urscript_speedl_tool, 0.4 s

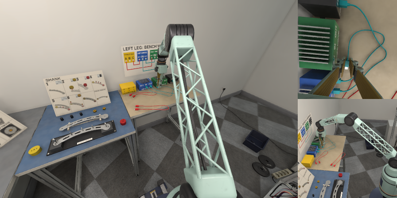R 112 572 1035, -3 100 -1, 38 0 -92, 16. Base. Camera 614, 0 59 81, 100 0 0

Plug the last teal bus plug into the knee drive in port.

speedl(in_tool([0.036, 0.052, -0.092, 0.04, -0.02, 1.03]), a=5)
rq_move(255)
set_base([0.000, 0.000, 0.000])
